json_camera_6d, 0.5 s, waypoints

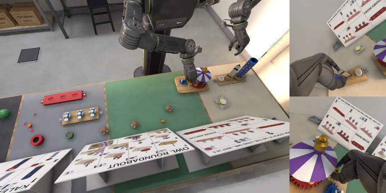R 273 -95 811, 17 46 87, 22 85 -48, 5, tips 13 27 105, 13 51 106, 6 38 55, -8 35 48, -18 35 44. L 485 -246 760, 3 47 88, -49 -76 42, 16, tips 13 -19 104, 12 -59 105, 6 -37 62, -9 -34 55, -18 -33 50. Base. Camera 726, 3 -49 -87
{"right": {"position": [0.273, -0.095, 0.811], "rotation": [0.962, -0.271, -0.044, 0.217, 0.848, -0.484], "gripper": 0.005, "thumb": [0.013, 0.027, 0.105], "index": [0.013, 0.051, 0.106], "middle": [0.006, 0.038, 0.055], "ring": [-0.008, 0.035, 0.048], "little": [-0.018, 0.035, 0.044]}, "left": {"position": [0.485, -0.246, 0.760], "rotation": [-0.871, 0.448, -0.202, -0.490, -0.763, 0.422], "gripper": 0.016, "thumb": [0.013, -0.019, 0.104], "index": [0.012, -0.059, 0.105], "middle": [0.006, -0.037, 0.062], "ring": [-0.009, -0.034, 0.055], "little": [-0.018, -0.033, 0.050]}, "base": [0.000, 0.000, 0.000]}

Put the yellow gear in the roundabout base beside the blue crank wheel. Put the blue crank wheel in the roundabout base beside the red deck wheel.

{"right": {"position": [0.271, -0.094, 0.812], "rotation": [0.960, -0.276, -0.047, 0.218, 0.844, -0.491], "gripper": 0.000, "thumb": [0.014, 0.034, 0.102], "index": [0.014, 0.044, 0.103], "middle": [0.006, 0.038, 0.055], "ring": [-0.008, 0.034, 0.049], "little": [-0.018, 0.034, 0.045]}, "left": {"position": [0.484, -0.246, 0.760], "rotation": [-0.876, 0.443, -0.194, -0.481, -0.766, 0.425], "gripper": 0.016, "thumb": [0.013, -0.019, 0.104], "index": [0.012, -0.059, 0.105], "middle": [0.005, -0.037, 0.063], "ring": [-0.009, -0.034, 0.056], "little": [-0.018, -0.033, 0.050]}, "base": [0.000, 0.000, 0.000]}
